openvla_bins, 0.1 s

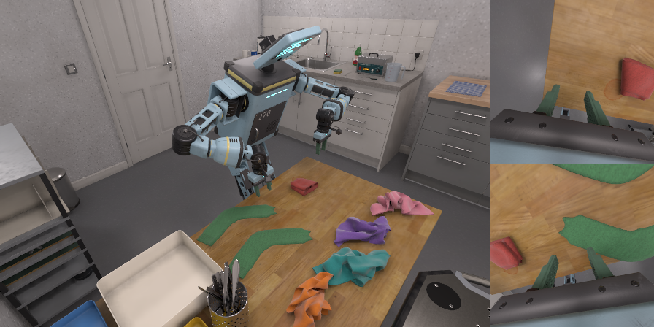R 86 127 1253, 16 78 60, -82 45 -36, 55. L 425 -75 1500, 5 84 54, -70 41 -58, 48. Base. Camera 1651, -4 -84 -54

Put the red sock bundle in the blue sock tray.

128 128 128 128 128 128 128 128 128 128 128 128 128 103 128 128 128
